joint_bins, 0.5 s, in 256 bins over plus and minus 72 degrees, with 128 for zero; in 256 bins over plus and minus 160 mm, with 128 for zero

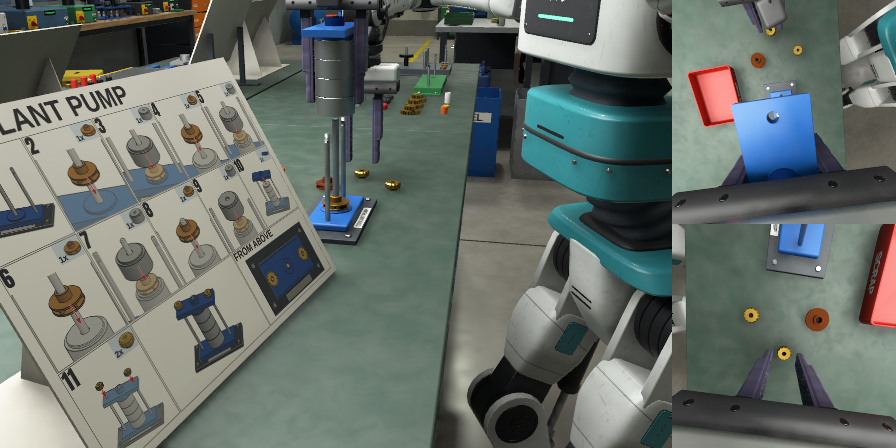R joints 97 69 -101 126 -91 85 -11, 358 -285 43, 0 0 -100, 92 -38 0, 40. L joints 114 -2 -98 71 -64 90 -41, 446 -68 196, 0 0 -100, -92 38 0, 58. Torso joints 355. Base. Camera 614 889 363, -16 -92 -36, -98 17 0

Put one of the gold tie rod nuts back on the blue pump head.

128 128 128 128 128 128 128 79 124 129 126 132 125 123 130 95 128 128 128 128
